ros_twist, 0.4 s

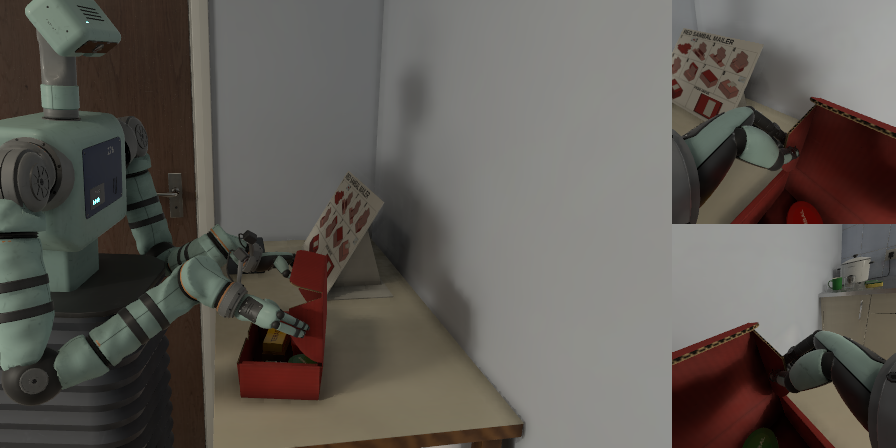R 481 -178 146, 74 40 -54, 50 -86 4, 0, tips 16 35 104, 18 47 107, 5 46 105. L 482 32 145, 73 -42 -54, -52 -85 -4, 0, tips 16 -33 103, 17 -46 106, 2 -43 105. Base. Camera 529 -1097 610, 1 96 -28, 100 0 3

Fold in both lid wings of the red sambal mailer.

right_twist: {linear: {x: -0.073, y: -0.004, z: -0.073}, angular: {x: -0.03, y: -0.25, z: 0.27}}
right_gripper: {position: 0.000}
right_thumb: {thumb_x: 0.000, thumb_y: 0.000, thumb_z: 0.000}
right_index: {index_x: 0.000, index_y: 0.000, index_z: 0.000}
right_middle: {middle_x: 0.000, middle_y: 0.000, middle_z: 0.000}
left_twist: {linear: {x: -0.071, y: 0.002, z: -0.074}, angular: {x: 0.03, y: -0.24, z: -0.29}}
left_gripper: {position: 0.000}
left_thumb: {thumb_x: 0.000, thumb_y: 0.000, thumb_z: 0.000}
left_index: {index_x: 0.000, index_y: 0.000, index_z: 0.000}
left_middle: {middle_x: 0.000, middle_y: 0.000, middle_z: 0.000}
cmd_vel: {linear: {x: 0.000, y: 0.000}, angular: {z: 0.000}}
